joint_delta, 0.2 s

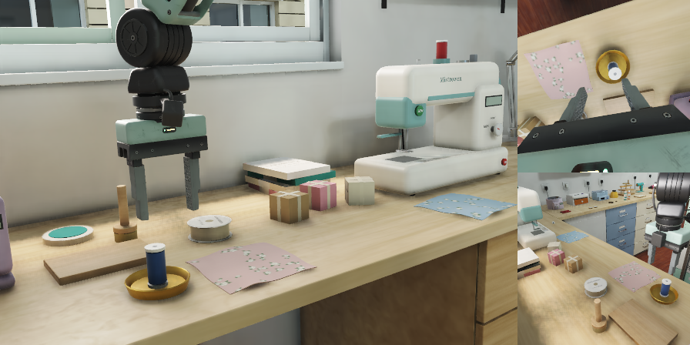R joints -5 53 13 88 -16 42 27, 777 17 113, 0 0 -100, 1 100 0, 64. Torso joints 793. Camera 124 300 293, 82 -54 -19, -56 -83 -4

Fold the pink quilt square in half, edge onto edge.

R561504513483489517462506
